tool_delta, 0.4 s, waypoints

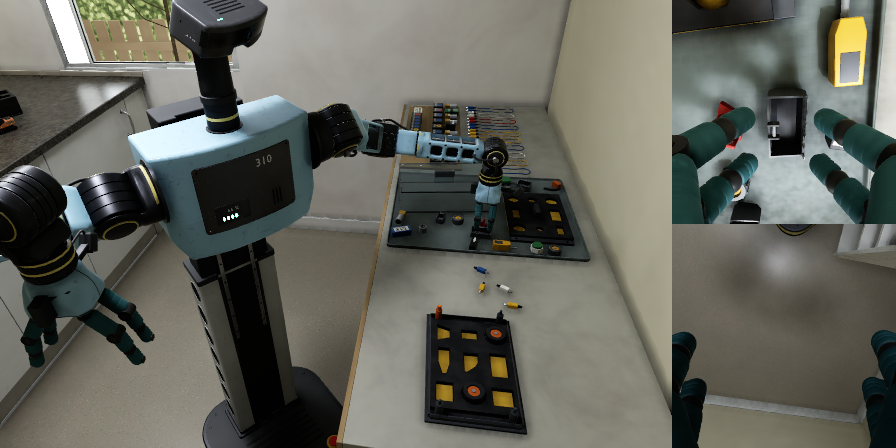R -347 479 424, 0 100 0, 100 0 -1, 112, tips 19 -66 131, 19 66 131, -19 66 131, -19 -66 131. L 389 822 1146, 0 100 0, -31 0 -95, 38, tips 18 27 131, 19 -27 131, -19 -27 131, -19 27 131. Base. Camera 881, -3 58 82, 100 5 0

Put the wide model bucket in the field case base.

R500500500t500500500i500500500m500500500r500500500 L501502532499501500499t500500500i500500500m500500500r500500500
